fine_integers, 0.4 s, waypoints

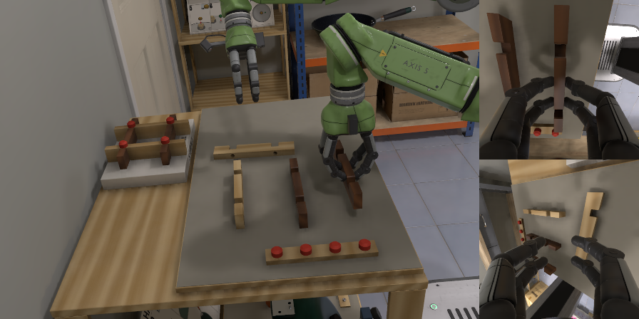R 600 -195 165, -3 61 -80, 4 -79 -61, 38, tips 18 -27 146, 18 26 147, -18 27 147, -18 -27 147. L 418 13 81, -1 -1 -100, -100 -3 1, 9, tips 18 13 146, 18 -13 146, -18 -13 146, -18 13 146. Base. Camera 575 781 606, 5 -85 -53, -99 1 -11
59978,-19484,16500,-24896,-662,226,3755,1841,-2713,14622,1842,2642,14667,-1842,2688,14679,-1842,-2694,14674,41814,1251,8082,22421,-21805,-75,936,1845,1279,14575,1842,-1256,14612,-1842,-1256,14592,-1842,1277,14637,0,0,0

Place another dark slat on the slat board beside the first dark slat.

60070,-19508,16483,-24903,-659,221,3787,1841,-2717,14618,1842,2678,14675,-1842,2690,14682,-1842,-2661,14680,41417,1654,7882,22207,-22170,-40,0,1843,-1013,13300,1842,2353,12345,-1842,2261,12449,-1842,-2407,12344,-52,-66,-2
